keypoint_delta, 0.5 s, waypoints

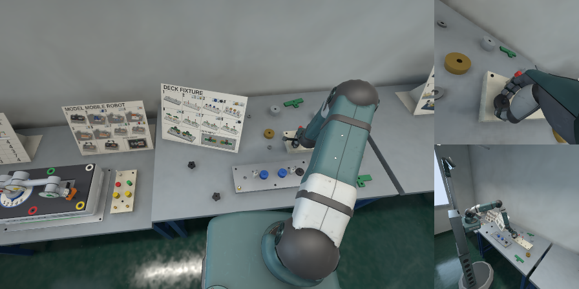R 405 894 566, 1 100 2, 43 -2 90, 31, tips 16 24 124, 24 70 125, 6 70 125. Base. Head 2 58. Camera 947, 0 85 53, 100 0 0

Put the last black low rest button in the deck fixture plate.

R469410480507501513492501487t503527491i498486496m500486495 E500499
